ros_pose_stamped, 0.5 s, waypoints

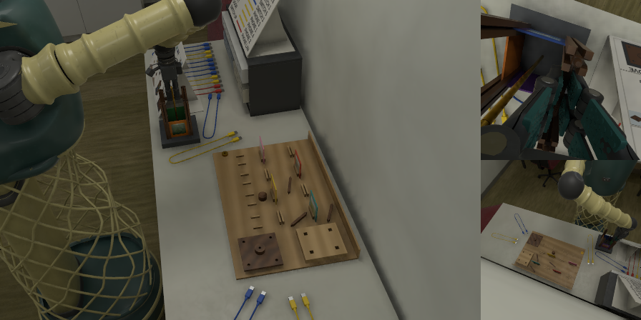R 498 190 984, 0 -3 -100, 10 99 -3, 8. Base. Camera 367 -1327 2068, 18 70 -70, 96 -29 -5
pose: {position: {x: 0.4983, y: 0.1902, z: 0.9839}, orientation: {x: 0.049, y: 0.999, z: -0.015, w: 0.001}}
gripper: {position: 0.0081}
base: {forward: 0.0000, left: 0.0000, turn_left: 0.000}

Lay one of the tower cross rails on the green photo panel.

pose: {position: {x: 0.4984, y: 0.1896, z: 0.9411}, orientation: {x: 0.049, y: 0.998, z: -0.026, w: 0.001}}
gripper: {position: 0.0000}
base: {forward: 0.0001, left: 0.0000, turn_left: 0.000}
